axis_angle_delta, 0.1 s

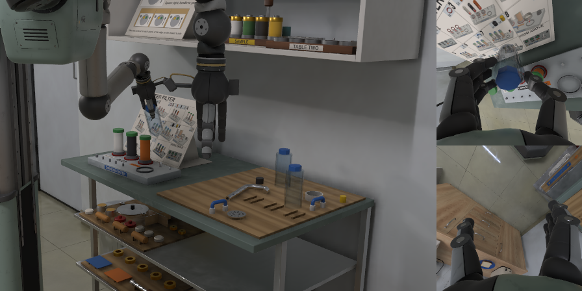R 468 -301 362, 0 0 -100, 0 100 0, 126, tips 0 -75 145, 23 74 147, 0 74 147, -23 74 147. L 162 739 245, 9 53 -84, 33 -81 -48, 54, tips 0 34 145, 23 -29 146, 0 -37 147, -23 -29 146. Base. Camera 535 -1371 614, -4 97 -23, 100 5 2

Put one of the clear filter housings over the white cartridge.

right position: 0.0 0.0 0.0; index: 0.0 0.0 0.0; middle: 0.0 0.0 0.0; ring: 0.0 0.0 0.0
left position: -2.1 2.3 1.2; rotation: -0.17 -0.29 0.94 19.6; gripper: 3.9; thumb: 0.0 -1.4 -0.3; index: 0.0 0.6 -0.1; middle: 0.0 1.6 -0.3; ring: 0.0 0.3 0.0
base: 0.0 0.0 0.0
